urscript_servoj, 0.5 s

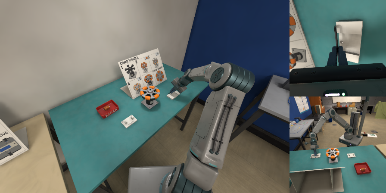R joints 35 43 27 87 11 39 -156, 686 -98 39, 34 33 -88, -66 -58 -47, 4. Torso joints 464. Base. Head -2 43. Camera 7 147 621, 73 -2 -68, -3 -100 0
servoj([0.6070, 0.7540, 0.4636, 1.5193, 0.1891, 0.6827, -2.7243])
rq_move(246)
set_torso([0.464])
set_base([0.000, 0.000, 0.0000])
set_head([-0.0332, 0.7505])

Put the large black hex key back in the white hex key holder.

servoj([0.5286, 0.7280, 0.3473, 1.5323, 0.0924, 0.7504, -2.6151])
rq_move(255)
set_base([0.000, 0.000, -0.0001])
set_head([-0.0347, 0.7502])
